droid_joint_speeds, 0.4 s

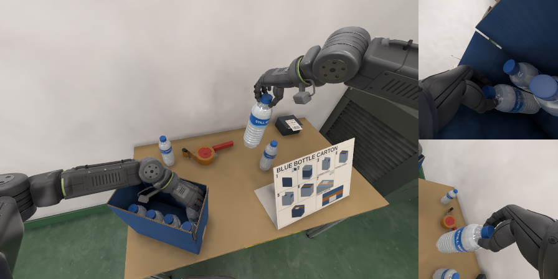R joints 108 55 -95 112 83 -54 11, 546 -149 517, 26 -6 -96, 66 74 13, 23, tips 13 20 104, 18 55 105, 4 57 105, -10 51 102, -23 52 92. L joints 58 49 -90 111 102 -45 -80, 363 62 218, 13 -23 -97, 50 85 -14, 23, tips 13 -20 104, 18 -56 105, 3 -56 106, -10 -49 103, -23 -51 92. Torso joints 863. Base. Head 1 47. Camera 136 1 793, 68 2 -73, 2 -100 0

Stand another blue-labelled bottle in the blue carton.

[0.00, 0.00, 0.00, 0.00, 0.00, 0.00, -0.01, 0.91, 0.000, 0.000, 0.000, 0.000, 0.000, 0.000, 0.000, 0.000, 0.000, 0.000, 0.000, 0.000, 0.000, 0.000, 0.000, -0.04, -0.03, -0.03, -0.08, 0.01, 0.04, -0.08, 0.90, 0.000, 0.000, 0.000, 0.000, 0.000, 0.000, 0.000, 0.000, 0.000, 0.000, 0.000, 0.000, 0.000, 0.000, 0.000, -0.001, 0.000, 0.000, 0.000, 0.00, 0.00]
